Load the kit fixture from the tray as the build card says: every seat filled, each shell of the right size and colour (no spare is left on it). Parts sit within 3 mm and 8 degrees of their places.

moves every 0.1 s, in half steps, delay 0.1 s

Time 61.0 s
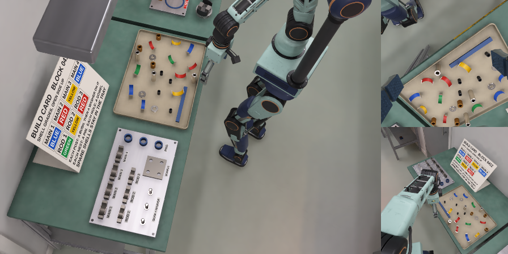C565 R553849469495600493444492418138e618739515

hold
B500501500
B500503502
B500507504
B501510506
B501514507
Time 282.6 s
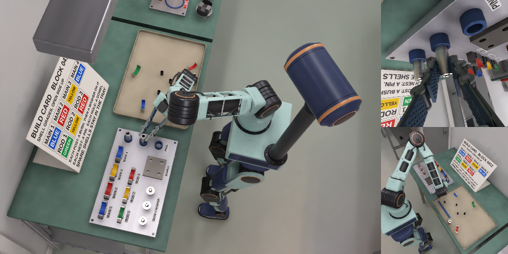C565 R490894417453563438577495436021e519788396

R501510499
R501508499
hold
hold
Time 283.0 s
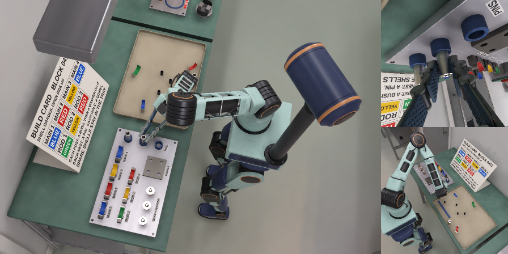C565 R491896417453563438577495436021e517790396

R500502500500500500515
R500502500500500500512
hold
hold
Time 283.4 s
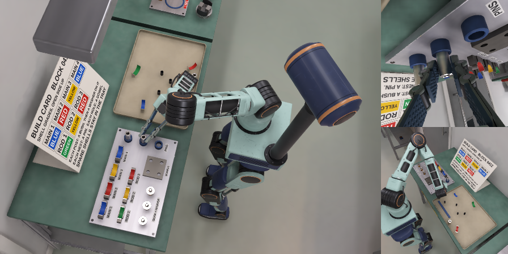C565 R491897417453563438577495436027e517790396

hold
hold
R500486500
R501472501
R506458503500500497505e526462492
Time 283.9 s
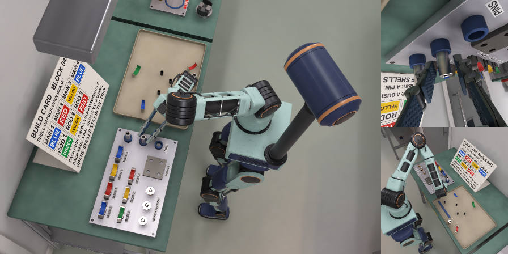C565 R490896417453563438577495436033e518789396

R511448509502502493500e536452491
R519456526502506487500e530454496
R529470544502510482497e518466507
R539488563505514476500e507482513
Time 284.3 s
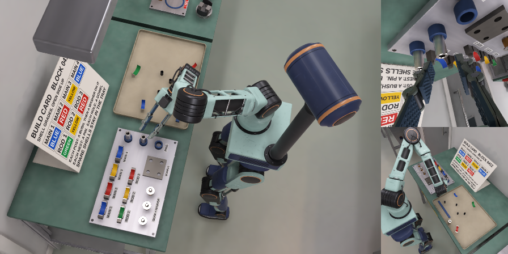C565 R493886420455566440575492434038e524779395

R545498576508518470500e500490514
R550500580508520468500e494498517
R551502581509520469500e491504514
R554504581510522470500e488510514
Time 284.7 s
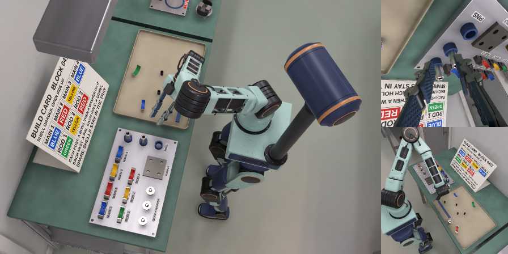C565 R503884435462577448563480425035e525776398

R557504582510524470500e484514515
R555502583510524470500e481518515
R552504583512524472500e480524517
R551504581513524473500e477528517
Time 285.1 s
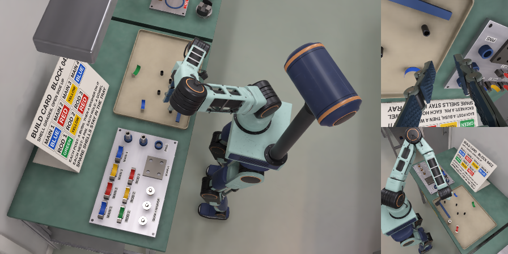C565 R515885453472587460544474414035e521779402

R552504580515526472500e477530517
R550504580516526473500e477532517
R548504579516526476500e476538518
R550502580517526478500e476538521
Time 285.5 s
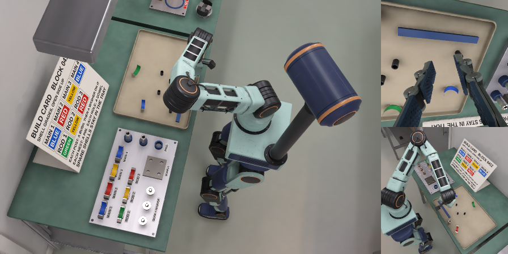C565 R526885470484595473522477405035e517785406

R551498579517526478500e477536522
R547498571517522480500e480534522
R541500560514520483500e483532520
R526504539510514490500e488524514
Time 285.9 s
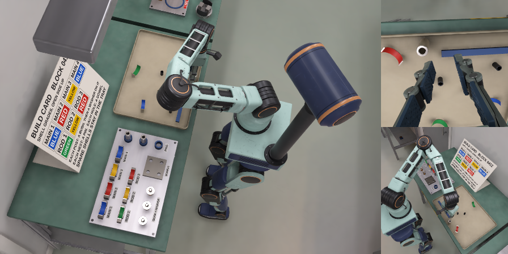C565 R537885487495599486501486401035e512792411

R514510523506506494500
R505516511503502497500
R503520506
R501514501
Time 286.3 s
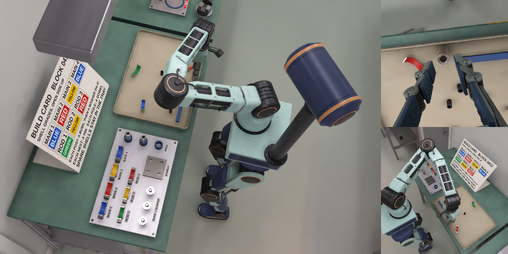C565 R541887493500600491493491401035e510796415

hold
R499500499
hold
R500502500
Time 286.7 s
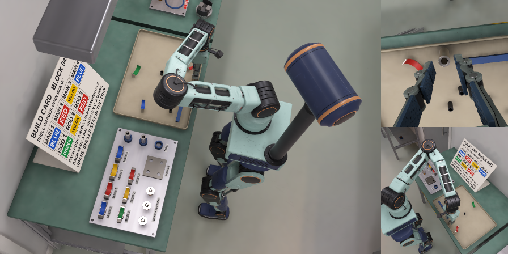C565 R541889493500600491493491401035e509797415

R500514500
R501526499
R503528500
R504526501
